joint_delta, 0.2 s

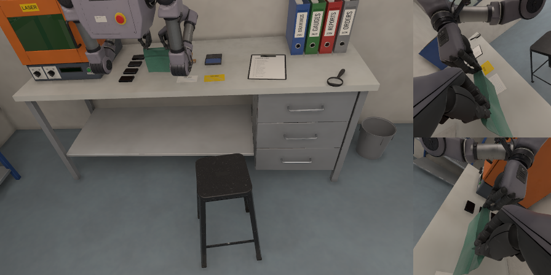R joints -3 -1 126 -142 111 118, 310 -65 1101, 0 0 -100, 17 99 0, 0, tips 13 41 125, 21 51 126, 5 50 126, -12 43 56, -28 40 51. L joints -3 -1 126 -142 111 118, 310 66 1102, 0 0 -100, -17 98 0, 0, tips 14 -39 126, 21 -51 126, 5 -49 126, -12 -43 55, -28 -40 51. Torso joints 643. Base. Camera -1137 -652 1773, 71 21 -67, 20 -98 -9

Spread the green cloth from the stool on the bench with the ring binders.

R499501501502499500500t507538481i498482491m500483489r500500500l500500500 L499499501498501499501t506461480i498520491m500516489r500500500l500500500 B509508531
